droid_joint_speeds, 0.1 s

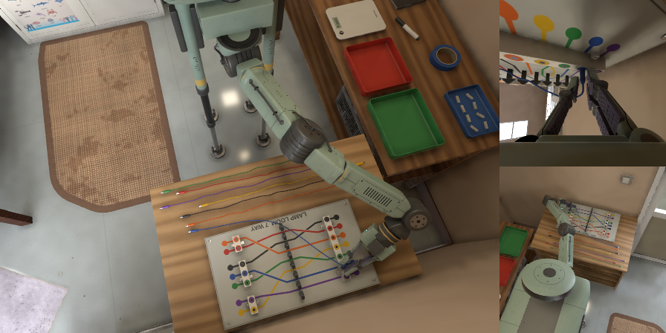R joints -8 102 -123 48 -107 99 -64, 915 147 65, 35 -73 -59, 90 44 0, 14. Torso joints 595. Base. Camera 851 -136 1038, -31 8 -95, 26 96 0

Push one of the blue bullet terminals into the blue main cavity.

[0.00, 0.00, 0.00, 0.00, 0.00, 0.00, 0.00, 0.88, 0.000, 0.000, 0.000, 0.00]
